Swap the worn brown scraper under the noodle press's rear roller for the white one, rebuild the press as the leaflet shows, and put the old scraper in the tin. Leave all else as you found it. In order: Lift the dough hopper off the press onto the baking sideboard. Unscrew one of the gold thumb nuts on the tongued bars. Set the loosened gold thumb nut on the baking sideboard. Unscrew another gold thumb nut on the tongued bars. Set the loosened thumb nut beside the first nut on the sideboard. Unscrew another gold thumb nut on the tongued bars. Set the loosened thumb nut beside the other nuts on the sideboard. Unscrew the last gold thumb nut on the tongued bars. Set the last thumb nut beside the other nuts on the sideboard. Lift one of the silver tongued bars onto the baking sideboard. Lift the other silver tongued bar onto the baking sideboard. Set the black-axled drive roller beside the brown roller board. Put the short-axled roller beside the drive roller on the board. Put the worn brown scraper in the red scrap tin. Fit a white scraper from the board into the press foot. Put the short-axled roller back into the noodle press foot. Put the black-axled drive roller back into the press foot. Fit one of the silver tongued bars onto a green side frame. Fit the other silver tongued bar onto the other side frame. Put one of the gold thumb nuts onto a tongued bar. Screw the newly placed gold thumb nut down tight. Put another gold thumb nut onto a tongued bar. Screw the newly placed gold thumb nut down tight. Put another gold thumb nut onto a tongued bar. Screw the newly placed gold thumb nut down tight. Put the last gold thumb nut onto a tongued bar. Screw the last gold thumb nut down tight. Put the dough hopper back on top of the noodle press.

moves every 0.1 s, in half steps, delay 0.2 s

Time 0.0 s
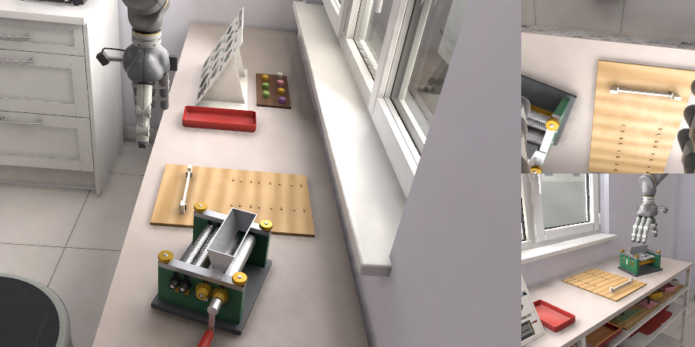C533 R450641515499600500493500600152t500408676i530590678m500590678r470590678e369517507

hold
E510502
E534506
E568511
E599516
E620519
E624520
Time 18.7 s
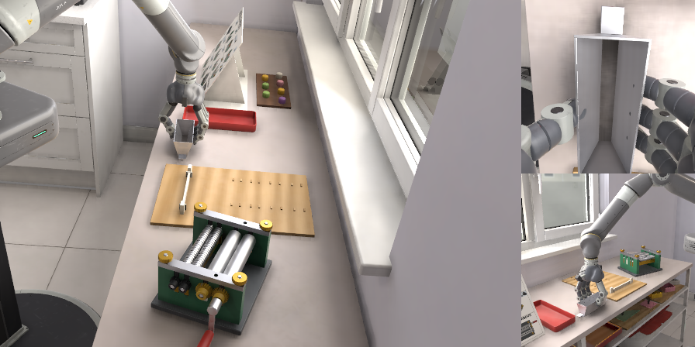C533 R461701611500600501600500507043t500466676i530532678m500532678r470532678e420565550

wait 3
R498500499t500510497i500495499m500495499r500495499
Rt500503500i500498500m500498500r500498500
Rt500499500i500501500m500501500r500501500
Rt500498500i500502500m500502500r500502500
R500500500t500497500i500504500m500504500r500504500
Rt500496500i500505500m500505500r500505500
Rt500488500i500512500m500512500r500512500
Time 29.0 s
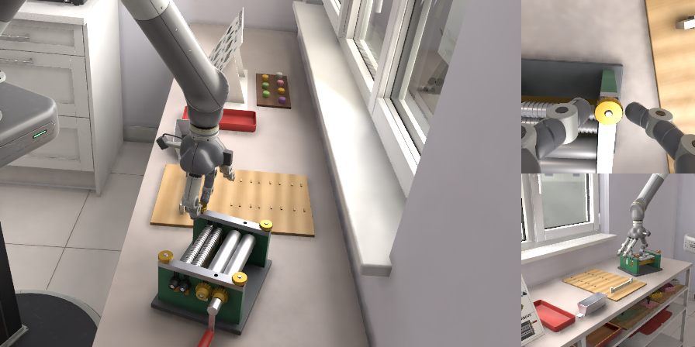C533 R484677487499600500529500596031t500472676i530624657m500526678r470621660e425530473

Rt500501500m500500501
Rt500503499i500499500m500495499r500502498
Rt500506498i500496504m500490497r500499501
Rt500508497i500492507m500487495r500495504
Rt500508497i500491507r500493506
Rt500509497i500491507m500487495r500492506
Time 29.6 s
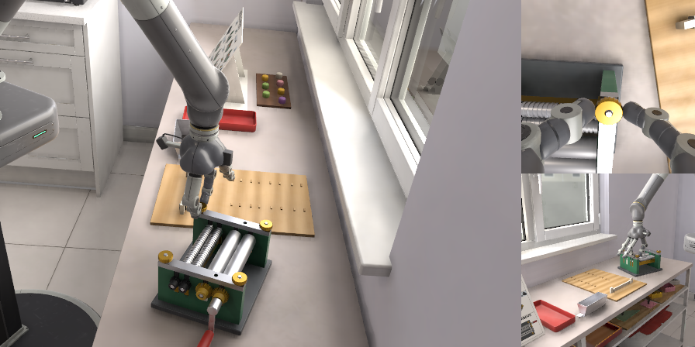C533 R484677487499600500529500596026t500475676i530621661m500524678r470620662e425530473

Ri500493505m500487496r500492506
Ri500494504r500493505
hold
Ri500496503r500498501
Ri500495503
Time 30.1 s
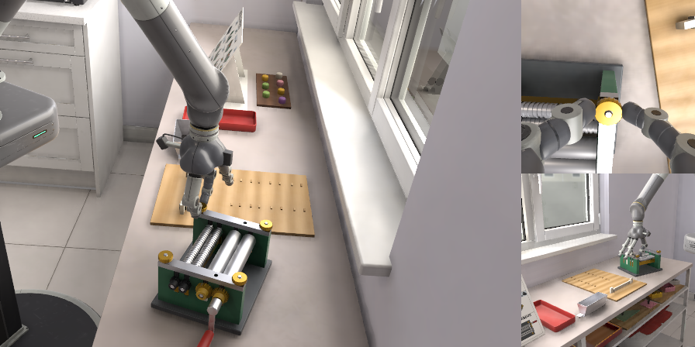C533 R484677487499600500529500596025t500475675i530609669m500523678r470609670e425530473

Ri500497502
Ri500500499r500497502
Ri500499500r500495503
hold
Ri500494503r500498501
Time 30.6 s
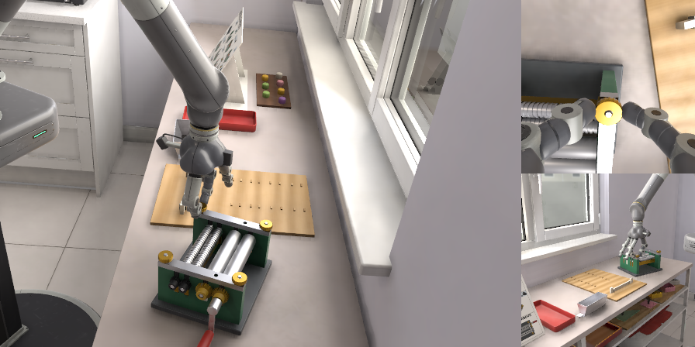C533 R484677487499600500529500596025t500475675i530605672m500523678r470606671e425530473

hold
Ri500495503r500499500
Ri500496502r500498501
hold
Rr500497501
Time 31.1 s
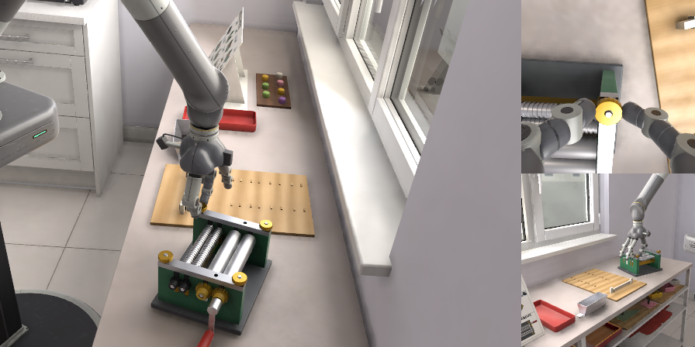C533 R484677487499600500529500596025t500475675i530599675m500523678r470602673e425530473

hold
Ri500498500r500498501
Rr500496501
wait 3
R500500500500494500500
R500500500500482500500
R500500500500472500500
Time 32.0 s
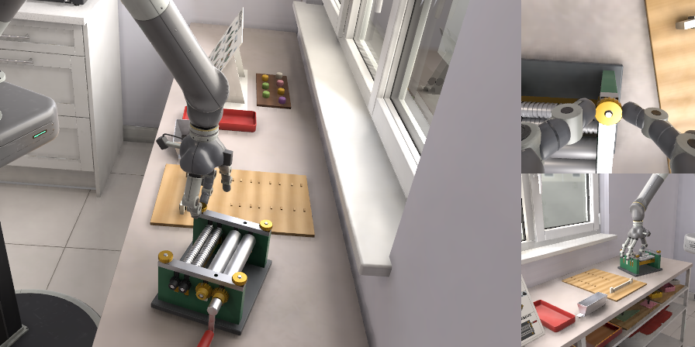C533 R484677487499600500528500596025t500475675i530594676m500523678r470595676e425530473

R500500500500470500500
R500500500500470500500
R500500500500470500500
R500498500500470500500
R500500500500470500500
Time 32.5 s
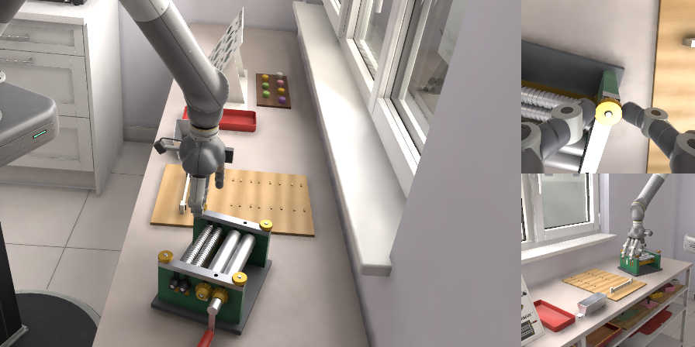C533 R484677487499600500499500600025t500475675i530594676m500523678r470595676e425531470

R500500500500470500500
R500498500500470500500
R500500500500470500500
R500500500500470500500
R500498500500470500500
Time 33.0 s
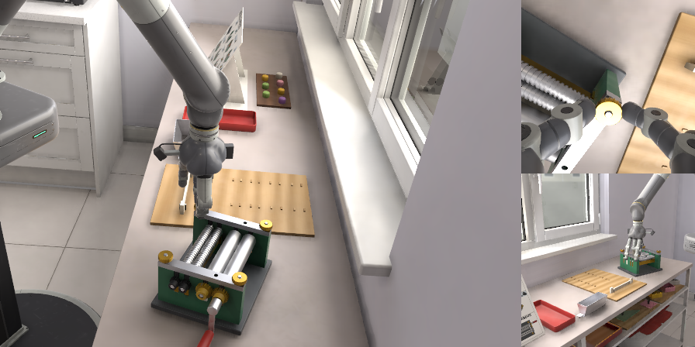C533 R484677487499600500470500595025t500475675i530594676m500523678r470595676e425532467

R500500500500472500500
R500500500500472500500
R501498502500470500500
R501500502500470500500
R500500500500470500500
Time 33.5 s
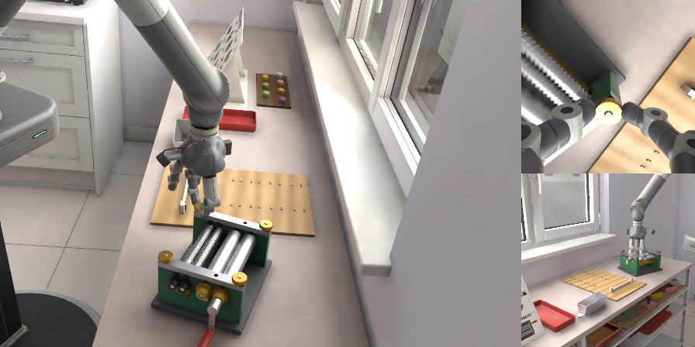C533 R485677487499600499444500583024t500475675i530594676m500523678r470595676e425532464

R500500500500476500500
hold
R501500502t500508498r500500501
hold
hold
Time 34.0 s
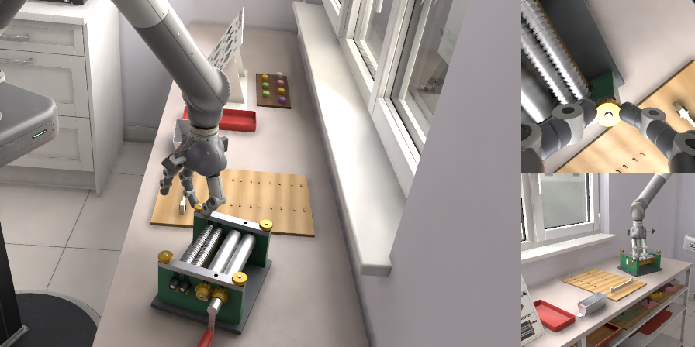C533 R485677486499600499432500573021t500476675i530594676m500521677r470595676e425533463

R500500500t500504499m500495499r500499500
Rt500499500m500499500r500500499
Rt500498500m500501500
Rt500497500m500503500
Rt500496500m500504500
Rt500495500i500509496m500505500r500509496
Ri500516491m500505500r500515492
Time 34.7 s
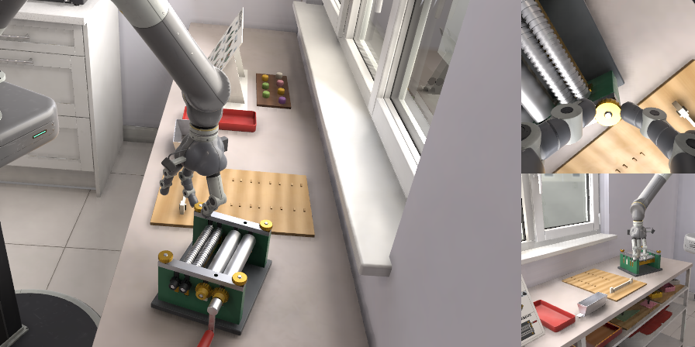C533 R485677487499600499431500573026t500474676i530594676m500524677r470595676e425533463

Rt500497500i500517491r500521488
Rt500498500i500516490r500519487
Ri500513491r500514490
Ri500511491r500508493
Ri500508494r500505496
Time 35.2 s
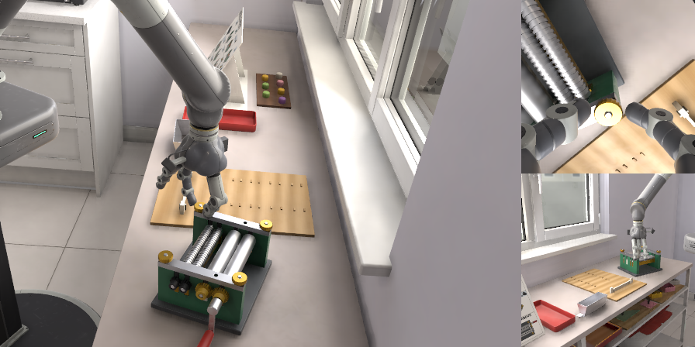C533 R485677487499600499432500573035t500470676i530614665m500528678r470618663e425533463

Ri500505496
hold
hold
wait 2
R500500500500514500500
R500500500500538500500
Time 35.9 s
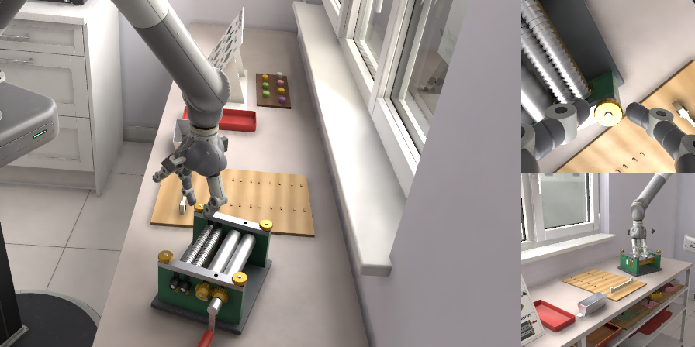C533 R485677486499600499433500574036t500469676i530625657m500528678r470625657e425533463

R502500499500554500500
R502500501500560500500
R500500500500560500500
R500498500500560500500
R500498500500560500500
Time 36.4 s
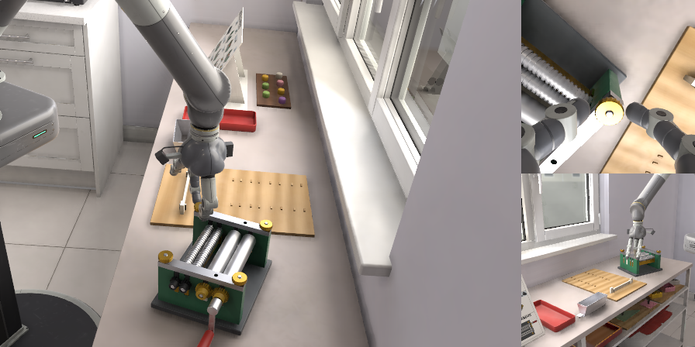C533 R485677487499600500474500597036t500469676i530625657m500528678r470625657e425532467

R500500500500558500500
R500500500500558500500
R500500500500546500500
R499500498500520500500
hold
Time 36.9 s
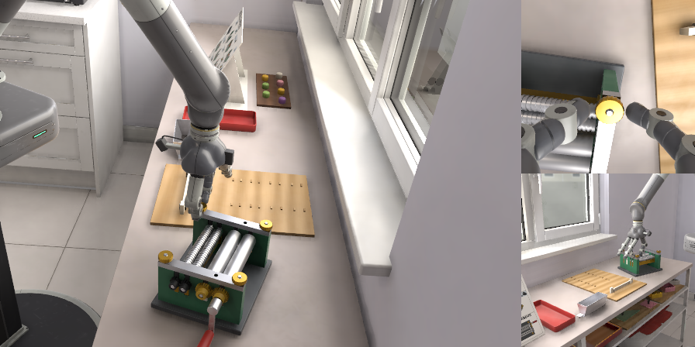C533 R484677487499600500528500596036t500469676i530625657m500528678r470625657e425531472

hold
hold
R501500502
hold
hold
hold
